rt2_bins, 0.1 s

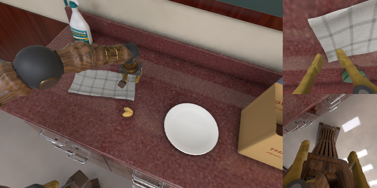R 299 19 1143, 0 -1 -100, 0 -100 1, 100. L 626 431 932, 11 20 -97, -86 50 0, 36. Camera 443 -20 1574, 25 47 -85, 92 -39 6

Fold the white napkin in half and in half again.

0 128 128 128 128 128 128 0 129 127 128 127 129 128 164
